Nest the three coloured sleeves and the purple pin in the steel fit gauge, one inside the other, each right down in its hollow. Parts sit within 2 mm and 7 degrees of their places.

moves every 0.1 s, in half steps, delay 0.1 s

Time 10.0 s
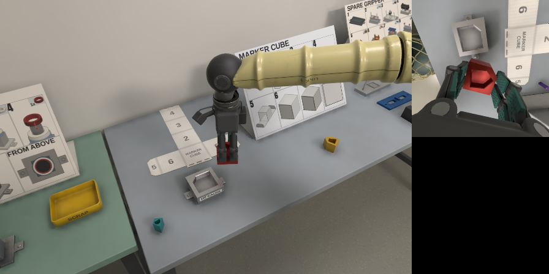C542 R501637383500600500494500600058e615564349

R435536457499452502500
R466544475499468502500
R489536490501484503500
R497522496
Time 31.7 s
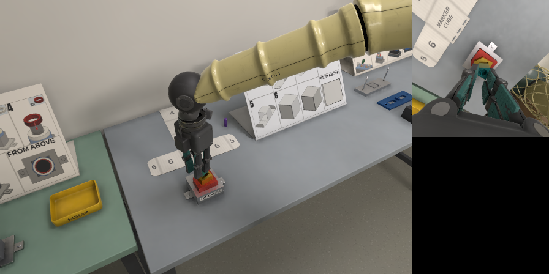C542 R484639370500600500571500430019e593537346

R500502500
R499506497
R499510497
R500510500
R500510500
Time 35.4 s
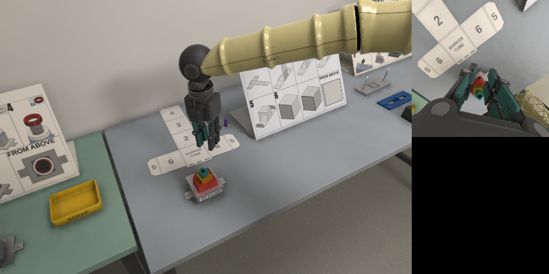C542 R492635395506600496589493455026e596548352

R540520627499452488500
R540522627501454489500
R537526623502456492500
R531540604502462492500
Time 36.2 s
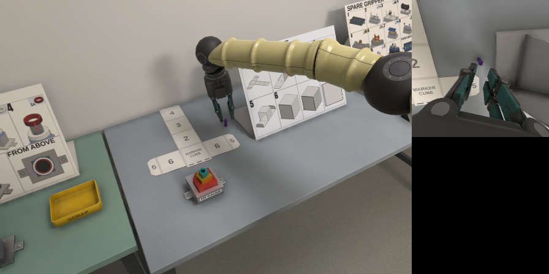C542 R506648440518598500598482510026e582576358

hold
hold
hold
R500516500500502500500
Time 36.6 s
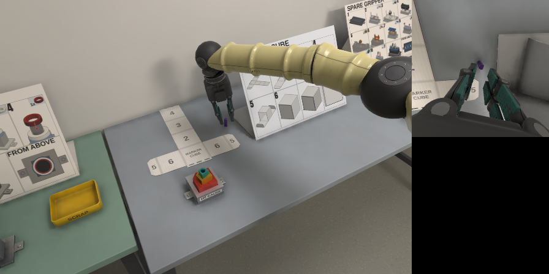C542 R506651441519598502598481511026e582577358

R499532502500504500500
R497536501500504500500
R498524499
R501510498
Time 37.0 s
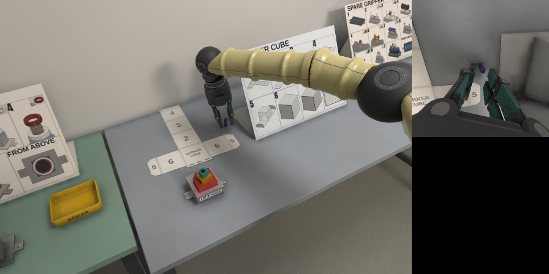C542 R506656441519598502598481509026e581580359

hold
hold
R498500499500500500474
hold
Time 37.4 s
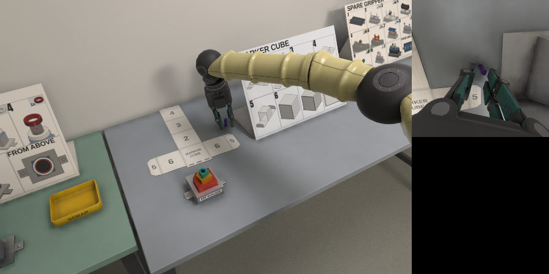C542 R506658441519598502598481509026e581581359

hold
hold
hold
hold
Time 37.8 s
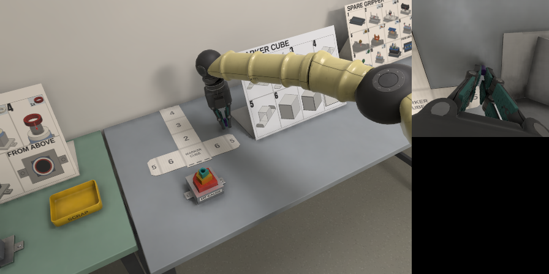C542 R506658441519598502598481509009e581581359

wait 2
R500478500
R500458500
R500448500
R500456500
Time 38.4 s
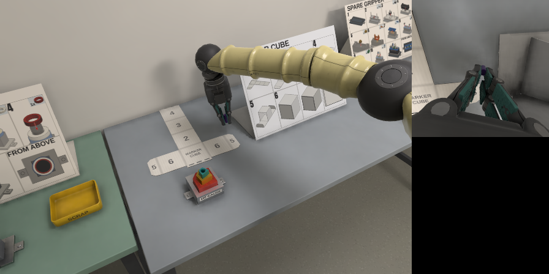C542 R506652441519598502598481509009e581579358

R500472500
R500490500
hold
hold
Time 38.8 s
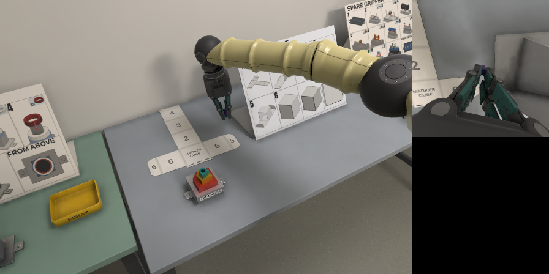C542 R506647441519598502598481509009e581576358

hold
hold
R498474495502492501500
R497446485501480503500
R492422455499464506500
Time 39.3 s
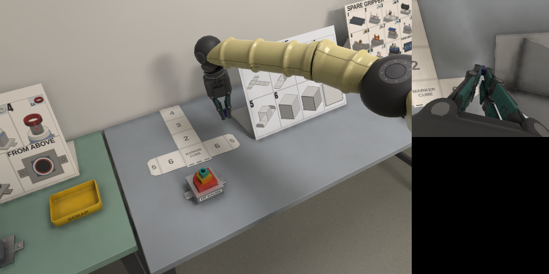C542 R505646441519598502598481511009e582575358

R484422422498450508500e567410492
R478434396498438508500
R475454381497432510500
R474474373494428511500
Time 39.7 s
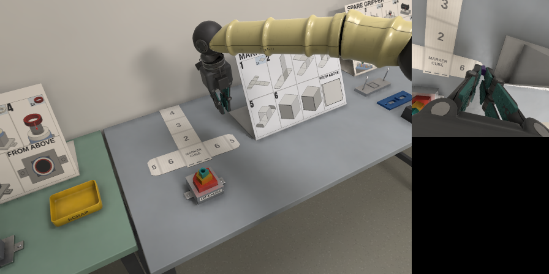C542 R502631426512599509589485544009e595557356

R474484373491426509500
R471490370489426508500
R471494370489428508500
R475504372490434506500
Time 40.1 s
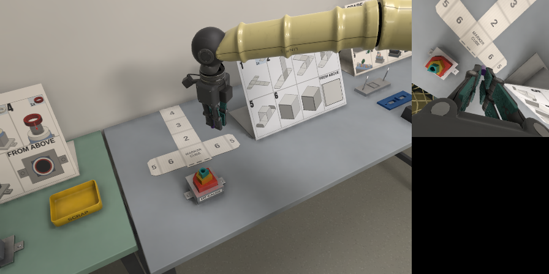C542 R496626399501600509554492584009e608550356

R475516381491442504500
R479536415492456503500
R486548450494472503500
R493542478495486502500
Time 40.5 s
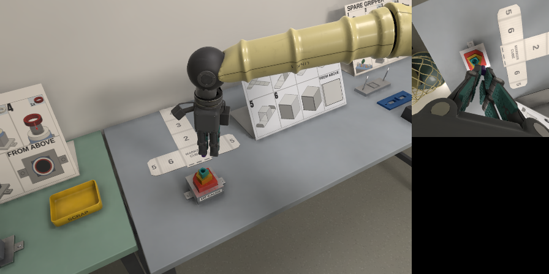C542 R491629375495600503515498599009e611551357

R499528493
R499512497
hold
hold
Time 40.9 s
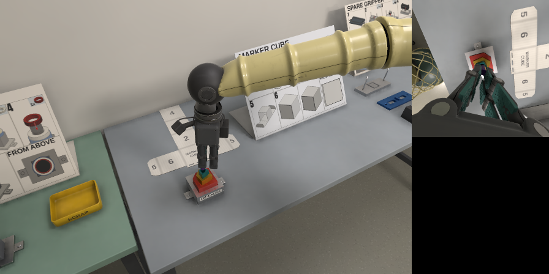C542 R491636373495600500508500600009e611555358

hold
R500502500
R498504499498500499500
R498506499
R498510499
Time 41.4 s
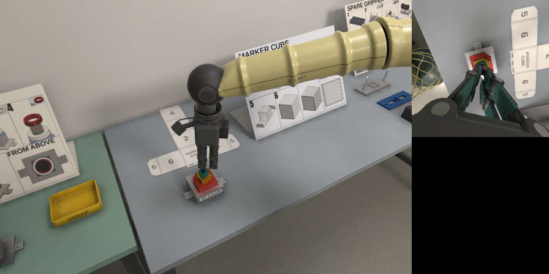C542 R491636373495600500508501600009e611555358

R501510498
R501508498
hold
R500502500
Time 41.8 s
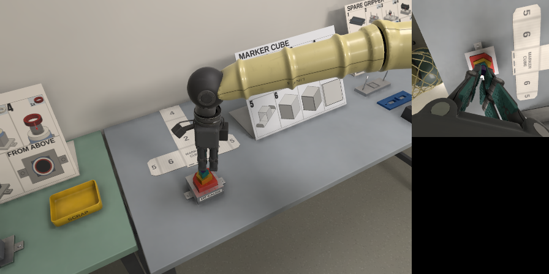C542 R491638373495600499509501600009e610556359

hold
hold
R500504500
R500510500501498498500
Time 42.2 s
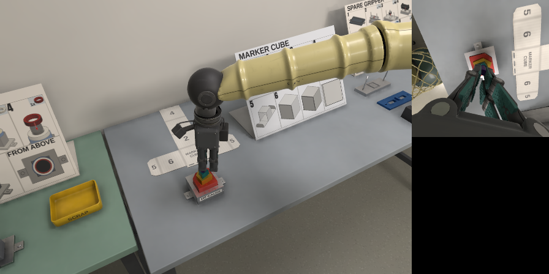C542 R491639373495600499508501600009e610556359

R500512500
R500512500
R501508498
R501506498
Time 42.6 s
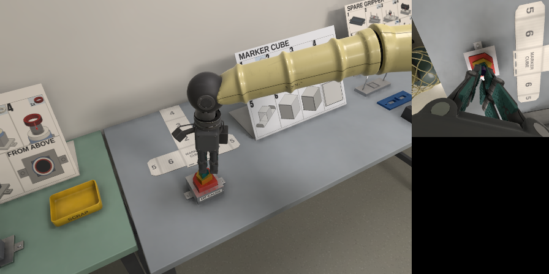C542 R491641373496600500508501600009e610557359

R500502500
hold
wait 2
R500500500500500500516
hold
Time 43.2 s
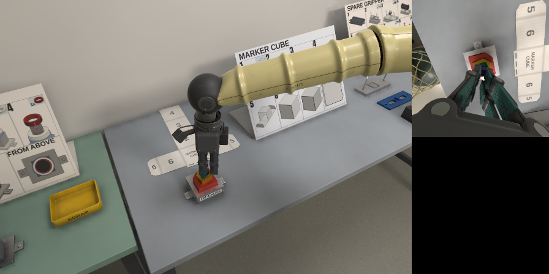C542 R491642373496600500508501600009e610557359

hold
hold
hold
hold
R500476500
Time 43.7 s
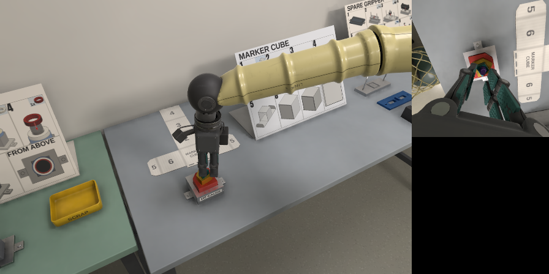C542 R491642373496600500508501600026e610558359

R502448496
R508418481
R516406465
R524410454
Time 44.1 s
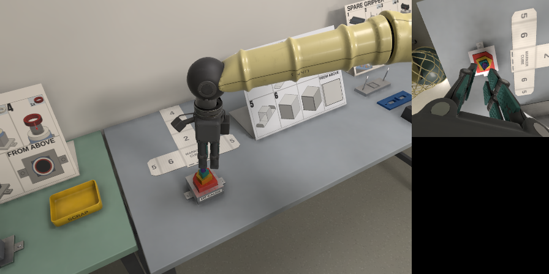C542 R492629370495600500508500600026e612553357

R526424446
R521448455
R516470470
R507488486
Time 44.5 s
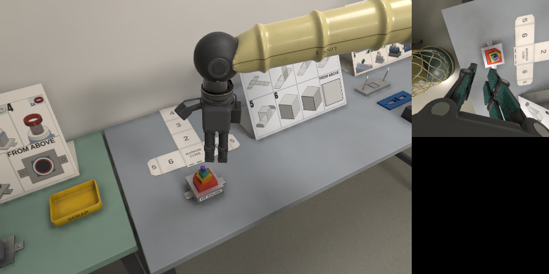C542 R497615361495600500508500600026e618543353

hold
hold
hold
hold
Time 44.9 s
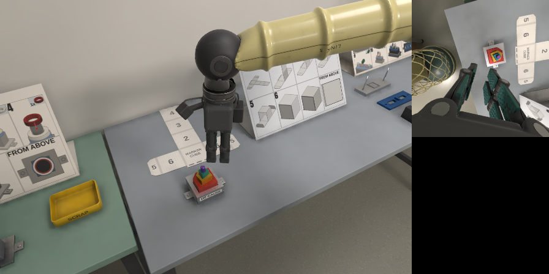C542 R498614360496600500508501600026e619542353

hold
hold
hold
hold
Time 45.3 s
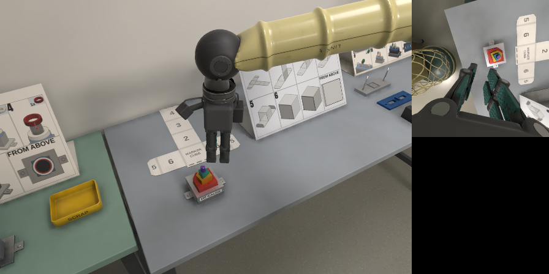C542 R498614360496600500508501600026e619542353

done
